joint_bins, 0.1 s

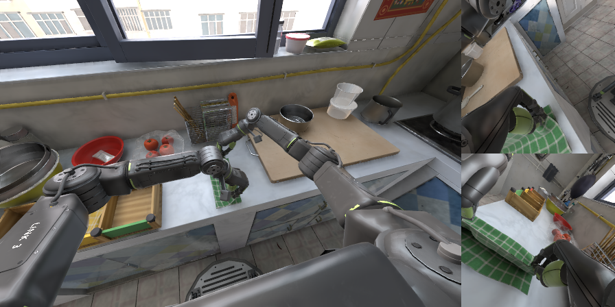R joints 58 25 -53 55 100 -74 -74, 568 -116 60, 0 19 -98, 4 98 19, 0, tips 18 52 120, 24 59 126, 5 40 118, -10 43 56, -22 42 51. L joints 73 10 -93 96 73 -59 -1, 365 -106 55, -1 18 -98, -3 98 18, 0, tips 12 -42 124, 23 -47 124, 6 -51 126, -10 -43 56, -22 -42 51. Torso joints 412. Base. Head -15 48. Camera 100 -22 599, 64 -17 -74, -26 -97 0

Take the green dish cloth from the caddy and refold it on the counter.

126 127 130 122 130 127 121 0 128 128 128 128 128 128 128 128 128 128 128 128 128 128 128 127 124 126 124 125 128 129 0 128 128 128 128 128 128 128 128 128 128 128 128 128 128 128 128 128 128 128 128 128
